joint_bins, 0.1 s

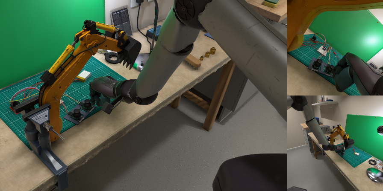R joints -43 72 -7 85 -17 -37 15, 545 436 45, 24 28 -93, 62 69 37, 0, tips 21 44 81, 17 47 124, 6 43 75, -10 40 66, -22 39 60. Torso joints 753. Camera -181 370 711, 75 -10 -65, -4 -99 11

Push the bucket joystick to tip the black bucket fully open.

128 129 128 127 129 129 128 0 128 128 128 128 128 128 128 128 128 128 128 128 128 128 128 128
